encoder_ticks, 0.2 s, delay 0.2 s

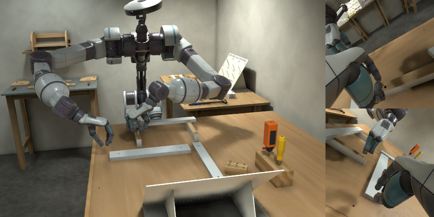R joints 110 55 -103 81 141 -58 -87, 739 -271 879, 0 20 -98, 0 98 20, 8, tips 22 44 154, 30 73 155, 6 72 154. L joints 83 29 -68 104 73 -65 -18, 632 -97 867, 0 0 -100, -12 99 0, 0, tips 24 -45 132, 28 -68 135, 9 -55 78. Torso joints 453. Base. Camera 2153 -199 1496, -94 15 -31, 16 99 -3
3297,2673,872,2970,3655,1390,1058,8,22,44,154,30,73,155,6,72,154,2987,2373,1271,3227,2884,1310,1847,0,24,-45,132,28,-68,135,9,-55,78,453,0,0,2048

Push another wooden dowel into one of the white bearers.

3297,2673,872,2970,3655,1390,1058,8,21,44,154,30,73,155,6,72,154,2981,2374,1269,3226,2879,1316,1843,0,26,-50,131,29,-63,133,9,-56,78,453,0,0,2048
